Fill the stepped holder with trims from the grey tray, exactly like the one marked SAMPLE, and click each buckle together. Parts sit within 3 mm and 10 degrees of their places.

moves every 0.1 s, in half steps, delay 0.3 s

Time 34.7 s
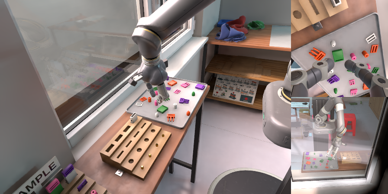C534 R504611417509597524441486580020t500477676i530624657m500521678r470624657e574493363

R504516516504484475500
R504530512503488480500
R501542509502492489500
R501540502501496494500
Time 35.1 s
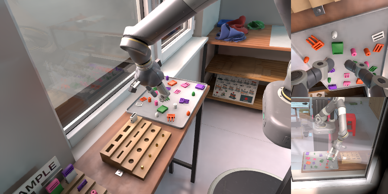C534 R506613421525592529430497571020t500477676i530624657m500521678r470624657e564500363

R502532499
R502518499
hold
hold
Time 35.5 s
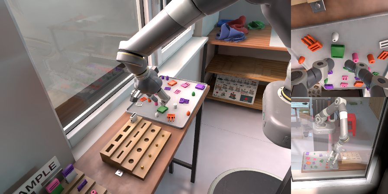C534 R506622422530590531427501569020t500477676i530624657m500521678r470624657e558506362

hold
hold
R501504502
R503510500
R503514500501500502500
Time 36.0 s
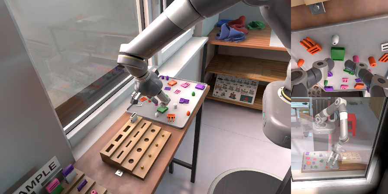C534 R506623422529591531427500569020t500477676i530624657m500521678r470624657e558506362

R503514500
R503514500
R500512500498500501500
R500510500
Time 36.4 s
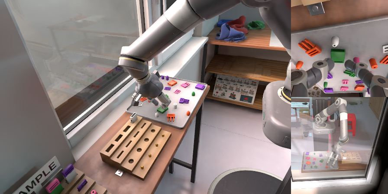C534 R507625422529591531427500569020t500477676i530624657m500521678r470624657e558506361

R500508500
R500506500
hold
hold
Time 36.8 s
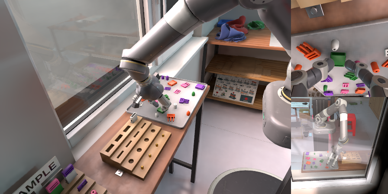C534 R507628422529591530427500569020t500477676i530624657m500521678r470624657e557507362

Rt500505500m500496500
R500500500t500506500m500495500
hold
Rt500506500m500495500
Rt500506500m500495500
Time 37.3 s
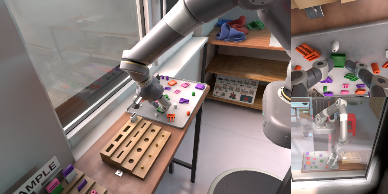C534 R507628422529591530427500569017t500479676i530624657m500519678r470624657e557507362

Rt500502499m500498499
Rt500503498i500496504m500495497r500496504
Ri500494505m500495497r500494505
Ri500493506r500493506
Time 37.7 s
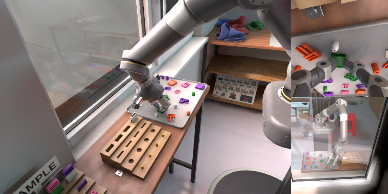C534 R507628422529591530427500569010t500484677i530624657m500517679r470624657e557507362

Ri500493506r500493506
Ri500492506r500492506
R500498500i500495504r500495504
R500488500i500499501r500499500
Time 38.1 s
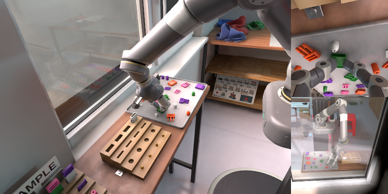C534 R507628422528591530427500569011t500483676i530618663m500517678r470618663e557507362

R500474500i500499500r500499500
R502458499i500500499
R500448497499504506500i500501499r500497502
R496454491498510514500i500498501
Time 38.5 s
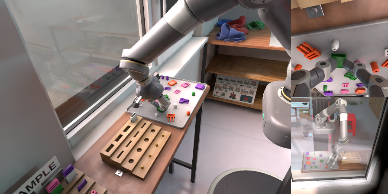C534 R507625422528591531427500569011t500483676i530614666m500517678r470613666e558506362

R493468483497514520500
R492478479495516523500
R492482479496516525500
R492484479496516525500
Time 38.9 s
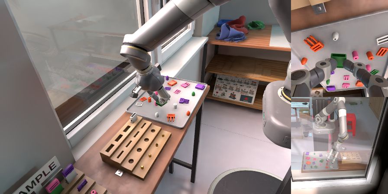C534 R506616420521594528432494573011t500483676i530612667m500517678r470611668e565499363

R492484479496516525500
R490484480494516526500e540476498
R491484477494516526500e540478498
R491484477496516525500
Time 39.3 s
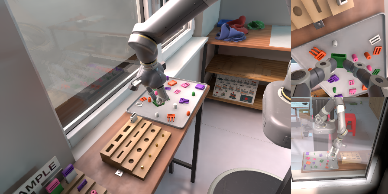C534 R503612415506597523444484581011t500483676i530611668m500517678r470610668e575492363

R490484480496516525500
R492486479493516525500
R492486479493516525500
R492486479496516525500
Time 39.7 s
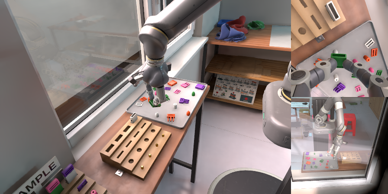C534 R500609410489597520459477588011t500483676i530610668m500517678r470610668e584487363

R491486477496516525500
R491488474496514525500
R491490477496514525500
R489494478496516525500
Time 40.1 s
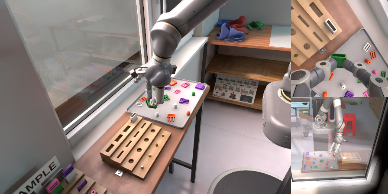C534 R498606405473594518475475594011t500483676i530610668m500517678r470610668e593483364

R487498482496516525500
R484502482496516525500
R484504482496516525500
R483504480497516527500
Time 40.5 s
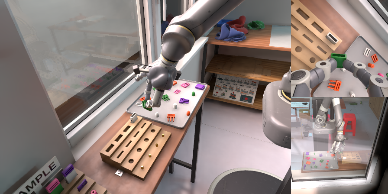C534 R495604400457588520492474596011t500483676i530610668m500517678r470610668e599482363

R483504480495516528500
R485506479494516526500
R484506482496516525500
R483504480496516525500
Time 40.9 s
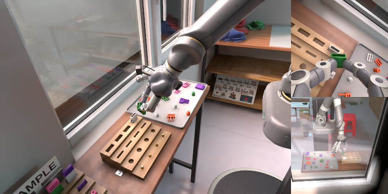C534 R491605396443579523509478597010t500483676i530610668m500517678r470610668e599483357

R485506479496516525500
R483506480497516527500
R483504480497516527500
R483504480496516525500
